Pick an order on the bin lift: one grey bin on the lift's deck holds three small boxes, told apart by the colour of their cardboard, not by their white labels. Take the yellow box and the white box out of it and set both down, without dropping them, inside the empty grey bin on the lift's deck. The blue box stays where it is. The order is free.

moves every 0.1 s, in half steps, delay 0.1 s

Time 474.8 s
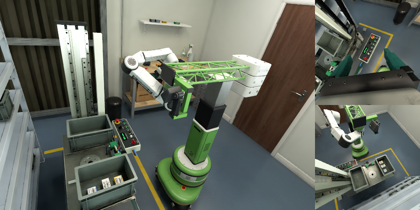C531 R507635571443580520544509589094e468593519

hold
R495502498503496499500
R484508493503492497500e496502474
R463518484508484497500e494498440
R442528472513476495500e484514418
R424536455517468492500e472542402
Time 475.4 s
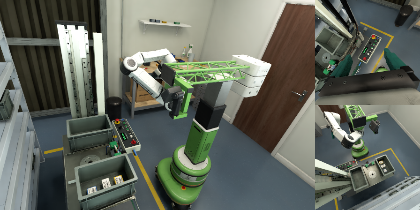C531 R500639568443580519534502594094e466594509

R408544441519462491500e476550371
R402544430521462492500e494550346
R402542419520464494500e508560339
R409538414517470497500e532552335
R416534408512476497500e557542337
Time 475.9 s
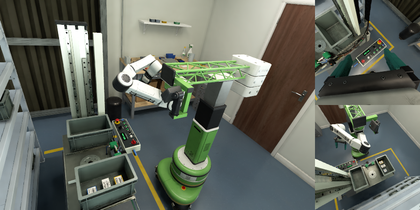C531 R475650549443581515502484599094e466609470

R424528400509480500500e576540344
R427526393506484501500e581562359
R436524388502486501500e582576370
R443524383499486502500e589578389
R454524378498484504500e599574402
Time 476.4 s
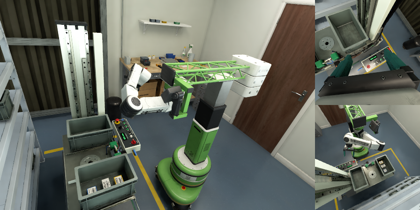C531 R457657521442581510488479597094e487625434

R460522373499482506500e610568416
R470518371496480509500e603580432
R477514369495478511500
R484512368492476512500e588604465
R492510365487476514500e593590474
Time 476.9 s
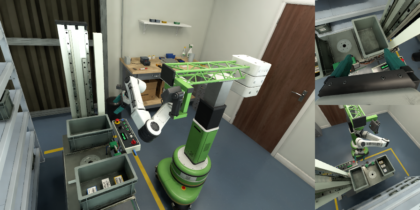C531 R450662492436577500475479595094e511643418

R499500502498500499500
hold
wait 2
R500498500
R497496501502500501500
R492492503507500499500
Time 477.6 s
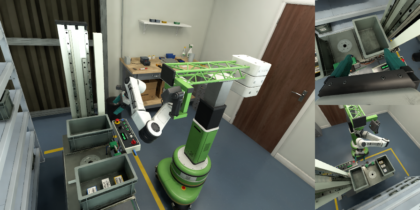C531 R449662493436577500475479595094e511643418

R483486508516498498500
R470474513526496496500
R456458515538496497500
R444440517552496497500
R437426513562496499500
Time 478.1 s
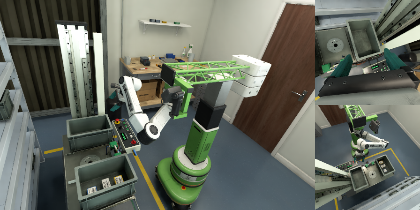C531 R440653496438576520472454584094e508649419

R435414508567494502500
R438404501571494503500
R442398494573496504500
R446394484571498508500e480546520
R452392474572498510500
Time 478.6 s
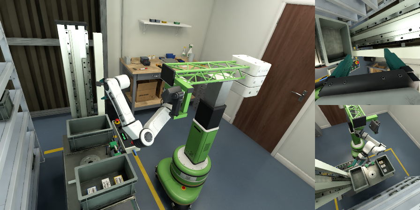C531 R424628495436549559470413540094e502662424

R458390466572498510500
R460392456571498512500
R466392448570498514500e476542529
R471394441572500515500e475540532
R477396435571500517500e474538534
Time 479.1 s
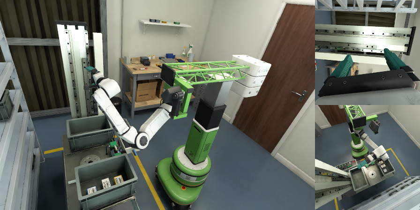C531 R415600483433498574480404479094e495672432

R479400429571500518500
R482404426571500518500
R485406425571500518500
R490408423570500520500
R495414423572498521500e458520554
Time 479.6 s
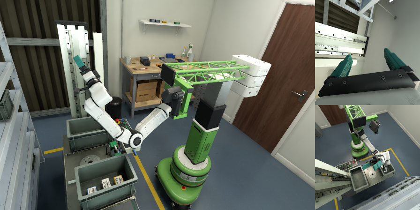C531 R410575463438445556493433426094e486679443

R499422425572500519500e458516556
R502432426572500519500e454512563
R507442426572502519500e451510570
R512454429572502519500e452508577
R517470429573504517500
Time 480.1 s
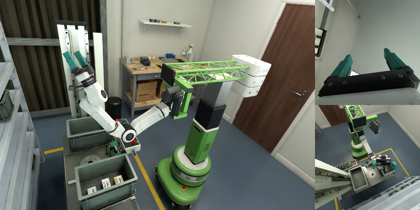C531 R411559443450414509498491400094e474682459

R519486432571506517500
R523504434572506515500
R527520435575506514500
R532536438574508516500e462494604
R536552444572508515500e469494604
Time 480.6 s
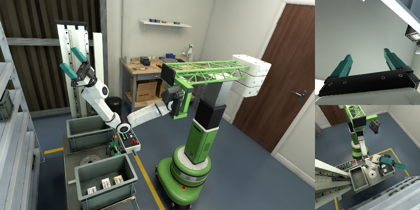C531 R416562425460420456489552415094e464682482

R539566447572510515500e475490594
R546578451572510515500e483492582
R551588455570508516500e489492574
R555596461570508516500
R556602464567508517500
